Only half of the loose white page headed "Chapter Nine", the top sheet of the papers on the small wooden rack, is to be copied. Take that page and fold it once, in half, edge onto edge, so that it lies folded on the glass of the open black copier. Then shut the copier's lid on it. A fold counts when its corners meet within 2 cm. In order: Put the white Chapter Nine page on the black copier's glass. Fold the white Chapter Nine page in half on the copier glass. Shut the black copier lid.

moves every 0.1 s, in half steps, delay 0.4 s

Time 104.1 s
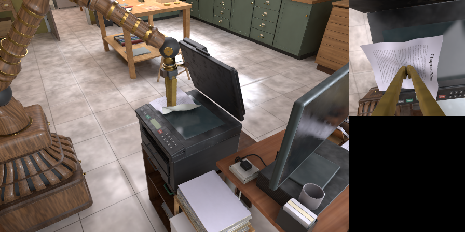C536 R489683518500600500551500414000

hold
hold
hold
hold
hold
R500508500
R500514500
R500520500
R500524500
R500528500
R500530500
hold
R500532500500500500514
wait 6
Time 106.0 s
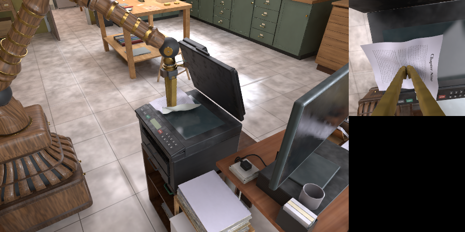C536 R489684518500600500551500414000

hold
hold
hold
hold
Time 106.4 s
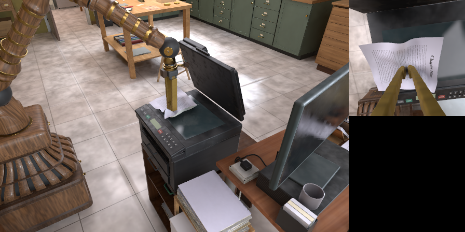C536 R490683518500600500551500414009

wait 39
R497532504500500500514
hold
hold
hold
hold
R496532503
R496528503500500500511
R496530503
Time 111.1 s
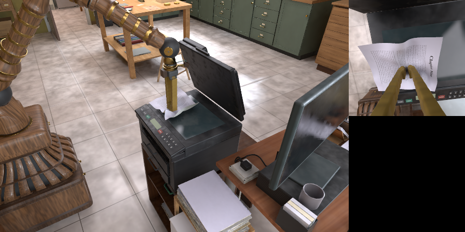C536 R490683518500600500551500414011

R496532501
hold
R496534503
hold
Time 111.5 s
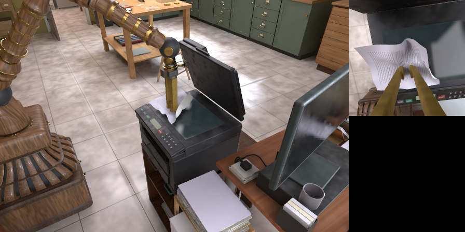C536 R490683518500600500551500414021

hold
hold
hold
R496536503
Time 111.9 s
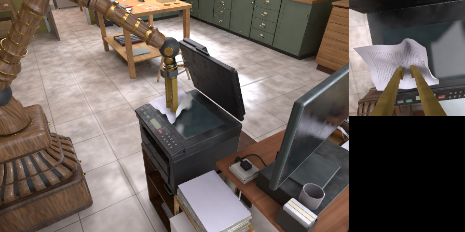C536 R490683518500600500551500414026

hold
R496534503
hold
hold
hold
R496536503
hold
R496534503
hold
hold
hold
hold
R496536503
hold
R496534503
hold
hold
hold
hold
R496536503
hold
R496534503
hold
hold
hold
R496536501
hold
R496534503
hold
hold
hold
hold
R496536503
hold
R496534503
hold
hold
hold
R496536503
hold
R496534503500500500512
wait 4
R496536501
hold
R496534503
hold
hold
R496536503
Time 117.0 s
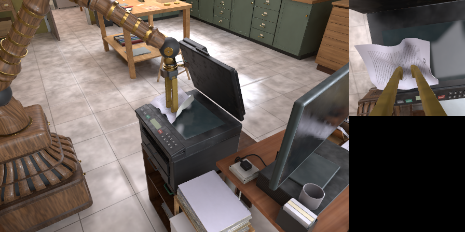C536 R490683518500600500551500414032

hold
hold
hold
R496534503
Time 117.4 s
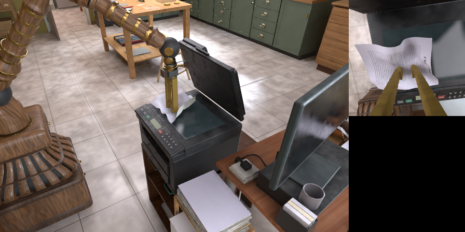C536 R490683518500600500551500414033

hold
R496536503
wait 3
R496534503
hold
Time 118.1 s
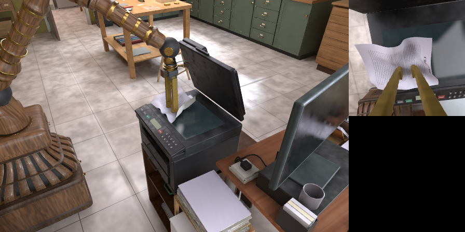C536 R490683518500600500551500414033

hold
R496536503
hold
hold
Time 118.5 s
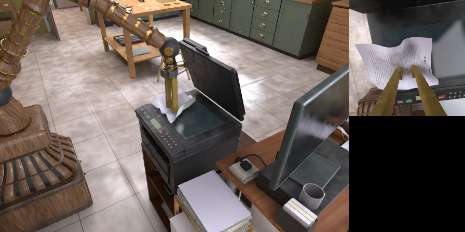C536 R490683518500600500551500414033

hold
hold
R496534503
hold
R496536503
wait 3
R496534503
hold
